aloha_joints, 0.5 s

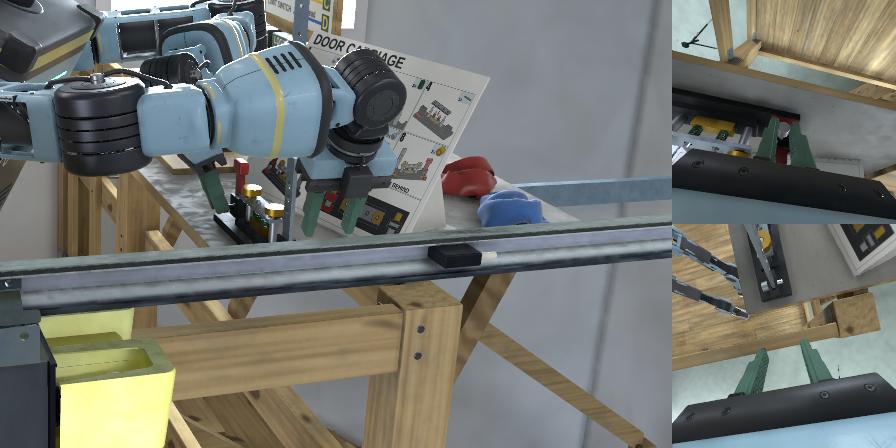R joints 125 32 -90 64 -64 95 -84, 594 -198 108, -18 33 -93, 88 48 0, 45. L joints 126 19 -97 125 79 -98 133, 407 69 37, 34 18 -92, -48 88 0, 17. Torso joints 410. Base. Camera 674 -1553 555, -5 95 -31, 99 8 8
[2.202, 0.335, -1.688, 2.173, 1.381, -1.703, 2.321, 0.15, 2.174, 0.557, -1.568, 1.111, -1.109, 1.664, -1.471, 0.41, 0.410, 0.000, 0.000, 0.000]

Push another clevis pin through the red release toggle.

[2.201, 0.342, -1.690, 2.161, 1.375, -1.698, 2.302, 0.00, 2.174, 0.557, -1.568, 1.109, -1.109, 1.664, -1.472, 0.41, 0.410, 0.000, 0.000, 0.000]
